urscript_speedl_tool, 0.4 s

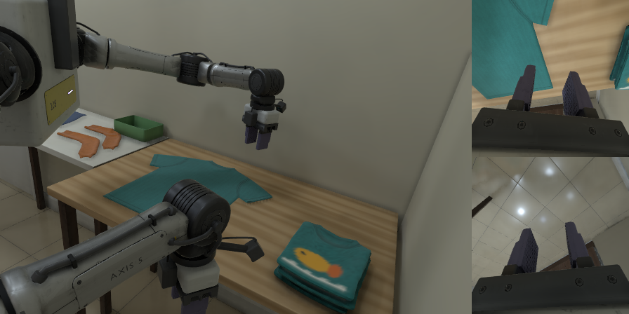R -26 421 366, 0 100 0, 44 0 -90, 40. L 99 310 842, 0 100 0, 61 0 -79, 40. Base. Camera 533, 5 40 92, 99 -12 0

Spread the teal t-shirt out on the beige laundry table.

speedl(in_tool([0.076, -0.152, 0.037, 0.00, -0.01, -0.34]), a=5) # right
rq_move(147) # right
speedl(in_tool([0.089, -0.016, 0.091, 0.01, -0.02, -0.43]), a=5) # left
rq_move(147) # left
set_base([0.000, 0.000, 0.000])
